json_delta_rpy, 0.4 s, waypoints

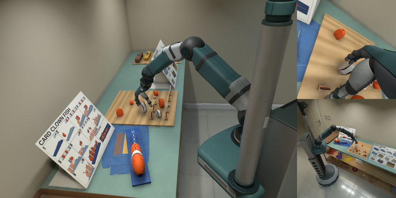R 692 144 925, -18 -16 -97, 90 36 -23, 90, tips 15 -6 124, 24 99 126, 6 99 126. Base. Camera -328 586 1637, 77 -36 -52, -47 -88 -9

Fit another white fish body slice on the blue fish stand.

{"arm": {"position": {"x": 55.9, "y": -4.4, "z": 3.1}, "rotation": {"roll": 1.5, "pitch": 0.8, "yaw": -5.2}, "thumb": {"thumb_x": 0.1, "thumb_y": -0.6, "thumb_z": 0.5}, "index": {"index_x": 0.0, "index_y": 0.2, "index_z": 0.0}, "middle": {"middle_x": 0.0, "middle_y": 0.2, "middle_z": 0.0}}}
